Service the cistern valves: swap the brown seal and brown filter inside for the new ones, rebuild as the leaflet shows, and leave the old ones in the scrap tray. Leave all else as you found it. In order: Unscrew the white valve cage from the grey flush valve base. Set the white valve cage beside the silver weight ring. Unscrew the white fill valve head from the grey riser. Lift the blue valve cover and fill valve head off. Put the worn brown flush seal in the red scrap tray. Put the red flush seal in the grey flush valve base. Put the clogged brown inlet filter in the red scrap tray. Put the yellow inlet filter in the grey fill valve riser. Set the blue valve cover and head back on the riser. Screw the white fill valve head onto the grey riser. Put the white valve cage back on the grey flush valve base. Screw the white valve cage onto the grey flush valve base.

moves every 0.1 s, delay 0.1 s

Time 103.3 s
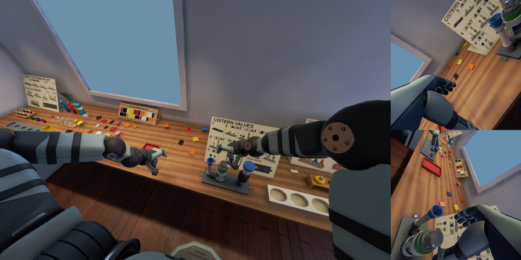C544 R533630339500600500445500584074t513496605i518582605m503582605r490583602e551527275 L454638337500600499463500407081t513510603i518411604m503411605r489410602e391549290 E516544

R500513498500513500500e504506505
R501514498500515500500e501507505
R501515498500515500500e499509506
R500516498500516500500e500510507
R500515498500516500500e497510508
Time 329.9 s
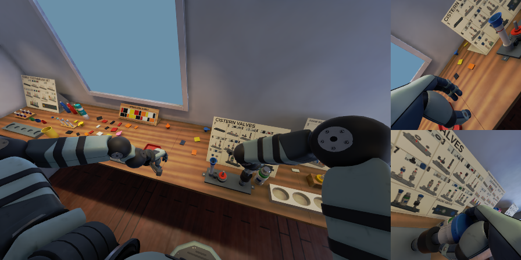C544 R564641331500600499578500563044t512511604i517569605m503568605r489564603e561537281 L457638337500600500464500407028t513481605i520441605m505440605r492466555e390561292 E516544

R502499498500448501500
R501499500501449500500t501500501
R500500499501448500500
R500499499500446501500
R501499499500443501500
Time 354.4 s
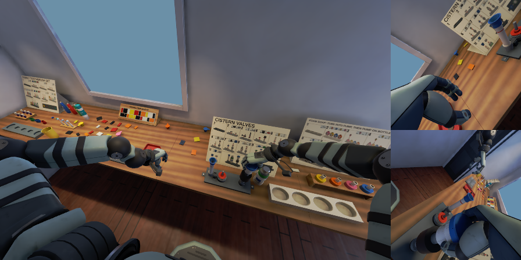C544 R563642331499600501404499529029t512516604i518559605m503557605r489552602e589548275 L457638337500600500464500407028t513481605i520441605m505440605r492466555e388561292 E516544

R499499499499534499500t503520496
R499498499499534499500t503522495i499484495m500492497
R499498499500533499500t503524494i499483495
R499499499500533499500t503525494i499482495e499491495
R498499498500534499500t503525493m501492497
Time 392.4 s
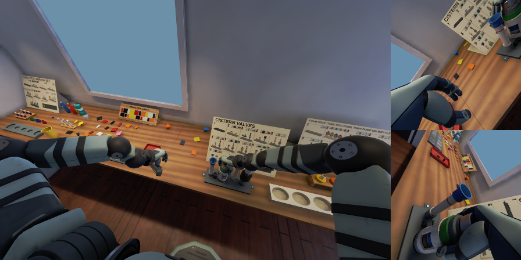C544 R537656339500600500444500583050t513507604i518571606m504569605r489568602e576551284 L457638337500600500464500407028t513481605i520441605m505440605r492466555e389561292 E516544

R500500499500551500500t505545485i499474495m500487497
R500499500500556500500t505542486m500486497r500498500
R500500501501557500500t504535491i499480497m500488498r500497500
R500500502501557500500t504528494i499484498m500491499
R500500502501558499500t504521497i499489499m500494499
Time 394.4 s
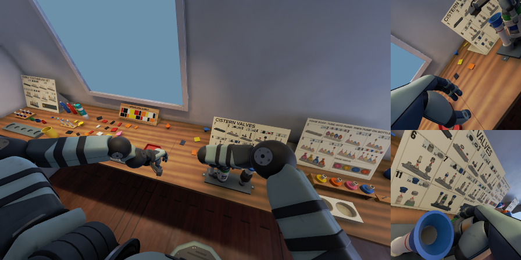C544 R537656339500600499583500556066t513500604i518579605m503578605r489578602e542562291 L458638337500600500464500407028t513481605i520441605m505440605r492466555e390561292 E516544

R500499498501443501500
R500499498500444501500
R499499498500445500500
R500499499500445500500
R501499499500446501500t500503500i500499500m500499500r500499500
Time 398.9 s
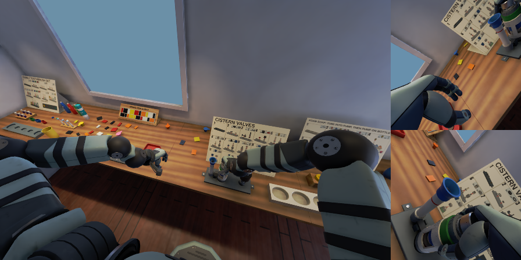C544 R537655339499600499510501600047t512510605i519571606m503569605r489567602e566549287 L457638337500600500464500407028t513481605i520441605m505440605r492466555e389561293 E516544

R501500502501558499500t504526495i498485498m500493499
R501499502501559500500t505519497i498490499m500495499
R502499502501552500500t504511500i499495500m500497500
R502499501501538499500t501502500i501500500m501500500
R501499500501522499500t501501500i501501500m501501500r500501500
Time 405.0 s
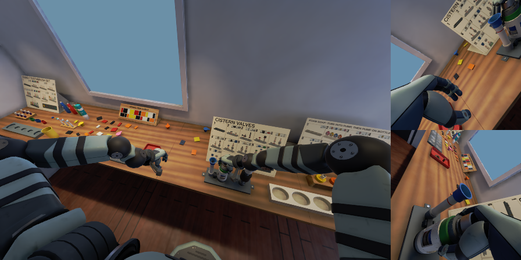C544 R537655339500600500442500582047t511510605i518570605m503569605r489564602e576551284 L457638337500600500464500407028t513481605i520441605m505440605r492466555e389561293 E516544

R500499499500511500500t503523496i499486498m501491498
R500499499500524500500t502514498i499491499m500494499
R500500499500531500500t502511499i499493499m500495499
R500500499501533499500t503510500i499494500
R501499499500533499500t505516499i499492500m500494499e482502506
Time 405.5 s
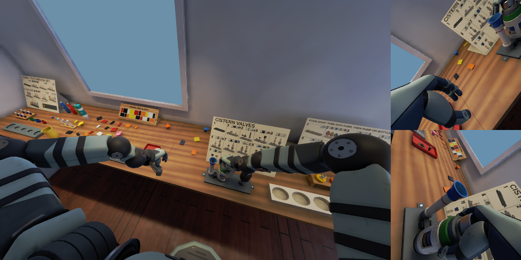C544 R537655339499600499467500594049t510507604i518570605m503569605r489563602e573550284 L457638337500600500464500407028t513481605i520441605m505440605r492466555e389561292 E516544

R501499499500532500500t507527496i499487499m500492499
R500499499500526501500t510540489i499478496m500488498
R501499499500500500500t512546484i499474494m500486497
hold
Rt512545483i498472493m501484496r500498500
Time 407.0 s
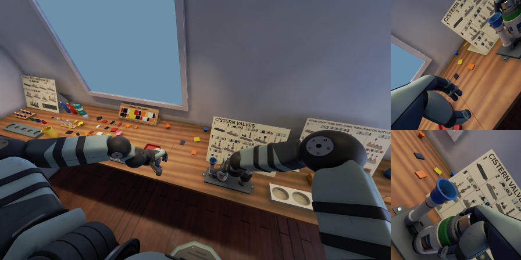C544 R537655339500600500519500598049t510507604i518569605m504568605r489561602e563551287 L457638337500600500464500407028t513481605i520441605m505440605r492466555e389561292 E516544

R500499499500508500500t508524497i499488499m499493499
R500499499500505500500t509537491i499480497m500489498
R499499500500504500500t510549482i499473493m500486496
R499499500500505500500t510546484i499473494
R499499501500505500500t511542486i499475494m500488497
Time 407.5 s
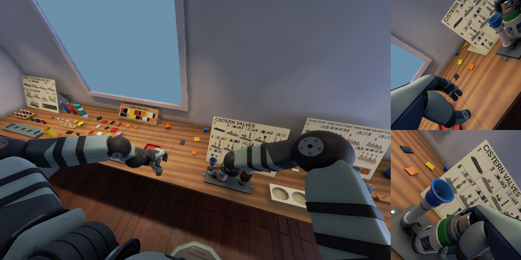C544 R537655339500600500531500595047t510508604i518569605m503566605r489561602e560552288 L457638337500600500464500407028t513481605i520441605m505440605r492466555e389561293 E516544

R499499501t511536490i499479496m500489498
R499499501501502501500t512528494i498484497m500492498
Rt513522497i498487499m500494499
Rt512517498i498490499m500496499
R500499499500500500500t510512500i499493500m500497500
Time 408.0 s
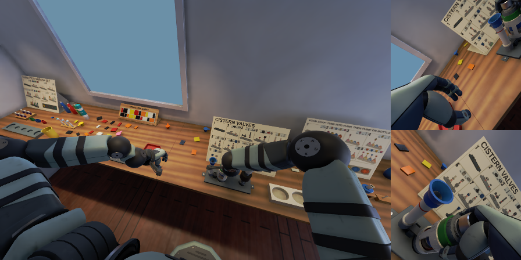C544 R537655339500600500535500594047t509508604i517569605m503566605r489561602e559552289 L457638337500600500464500407028t513481605i520441605m505440605r492466555e389561293 E516544

hold
Rt508512499
Ri499493499m500497499
hold
R501499499500500500500
hold
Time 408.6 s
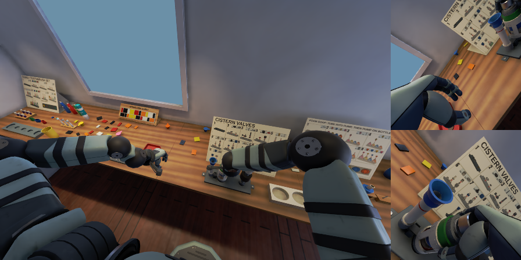C544 R538655339500600500535500594048t510507604i517569605m503566605r489561602e559552288 L457638337500600500464500407028t513481605i520441605m505440605r492466555e389561292 E516544

R500499499
hold
R501499499500500500500
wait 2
R500499499
Rt505509500i499495500m500498500
Rt502503500i500498500m500499500
Rt500499500i500501500m500501500
Rr500501500
Rt501499500i500501500m500501500r500502500
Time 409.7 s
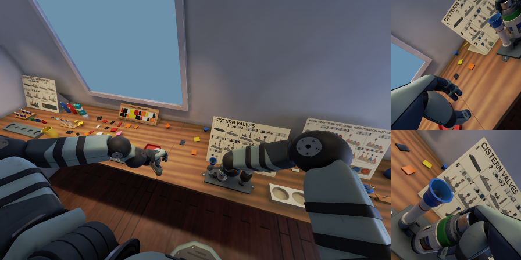C544 R538655339501600500534500594050t510506604i517570605m503567605r489561602e559552288 L457638337500600500464500407028t513481605i520441605m505440605r492466555e389561292 E516544

Ri500501500m500501500
Rt501497500i500503500m500503500r500504500
Rt502494500i500506500m500509500r500508500
Rt502491500i500509500m500512500r500515500
Rt501495500m501510500r500516500
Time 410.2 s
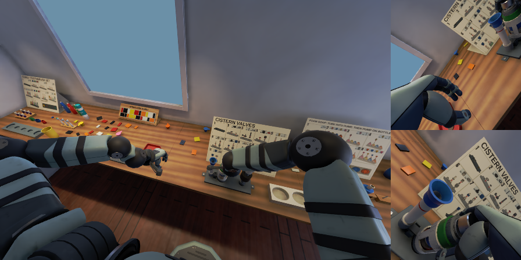C544 R538655339501600500534500594060t511501604i517575605m502573605r489567602e559552288 L457638337500600500464500407028t513481605i520441605m505440605r492466555e389561292 E516544

Rt501498500
hold
R501498498
R500491499500501501500
R499482500
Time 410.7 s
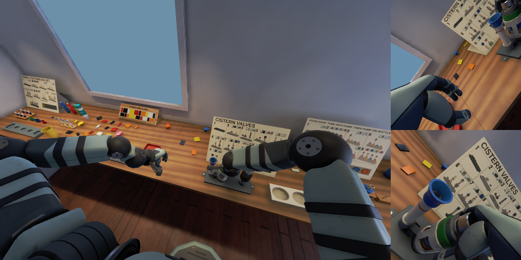C544 R538655339501600500534500594070t513497604i517580605m503581605r489581602e559552288 L457638337500600500464500407028t513481605i520441605m505440605r492466555e389561292 E516544

R499474500500501500500
R499469499
R499467499
R499467499t500499500i500501500m500501500r500501500
R502465497500498500500t500496500i500505500m500505500r500505500
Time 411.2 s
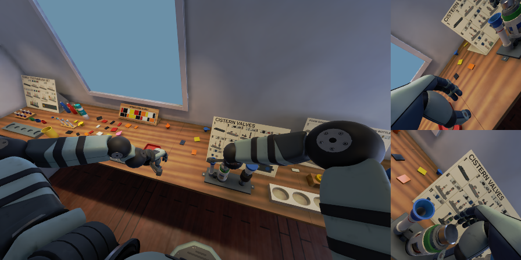C544 R537640339500600500535500593070t513497604i517580605m503581605r489581602e560542284 L457638337500600500464500407028t513481605i520441605m505440605r492466555e389561292 E516544

R505465494500495500500t500496500
R512472489500493500500
R521481484500491500500
R532489477500488501500
R540494471500487501500e554495470
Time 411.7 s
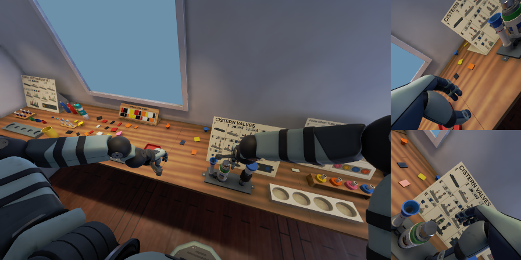C544 R543626334500600500524500597079t512493604i517586605m503585605r489586602e568531275 L457638337500600500464500407028t513481605i520441605m505440605r492466555e390561293 E516544

R544497468500487500500e557500465
R545497469500486500500e556504459
R545497468500486500500e555509452
R545498468500487500500e552515447
R541499470500488500500
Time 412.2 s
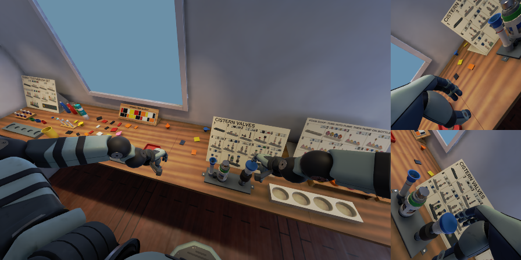C544 R566625318500600500500500600080t512493604i517585605m503585605r489586602e597530254 L457638337500600500464500407028t513481605i520441605m505440605r492466555e389561292 E516544

R534500475500489500500
R524499482500492500500
R514499489499495500500
R506499495
R502499498
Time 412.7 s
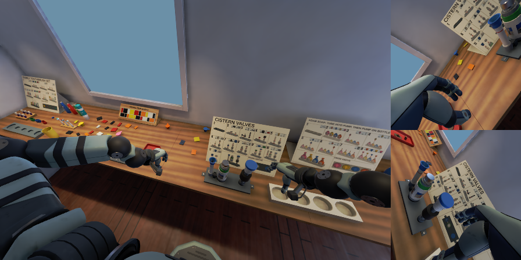C544 R579625309499600500485500599080t512493604i517585605m503585605r489586602e612538233 L457638337500600500464500407028t513481605i520441605m505440605r492466555e388561293 E516544

hold
hold
hold
hold
hold
hold
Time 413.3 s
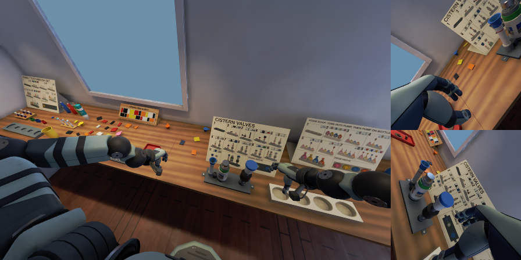C544 R579624309500600500485500599080t512493604i517585605m503585605r489586602e612538232 L457638337500600500464500407028t513481605i520441605m505440605r492466555e389561293 E516544

hold
hold
hold
hold
hold
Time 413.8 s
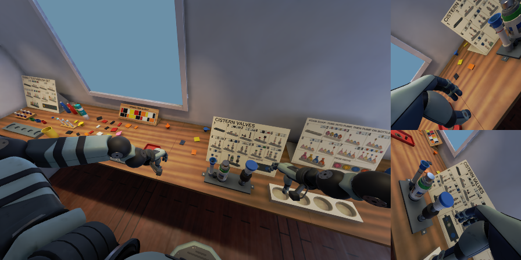C544 R579624309500600500485500599080t512493604i517585605m503585605r489586602e612538232 L457638337500600500464500407028t513481605i520441605m505440605r492466555e389561293 E516544

hold
hold
hold
hold
hold
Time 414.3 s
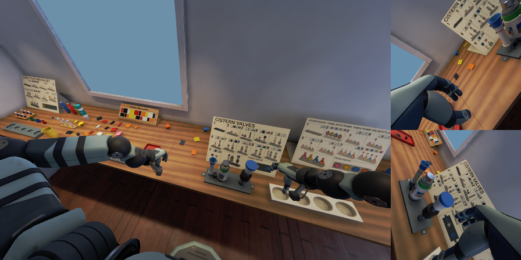C544 R579624309500600500485500599080t512493604i517585605m503585605r489586602e612538232 L457638337500600500464500407028t513481605i520441605m505440605r492466555e389561293 E516544

done
